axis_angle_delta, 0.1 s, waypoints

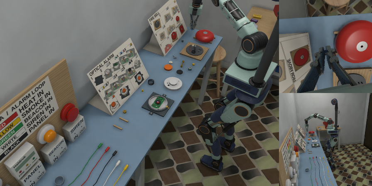R 589 -351 877, 1 0 -100, -95 -32 0, 7. Base. Camera -233 1399 2046, 43 -55 -71, -79 -61 -1

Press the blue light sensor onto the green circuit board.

position: -2.2 3.1 3.2; rotation: 0.01 0.30 0.95 0.9; gripper: 0.0
base: 0.0 -0.1 0.0
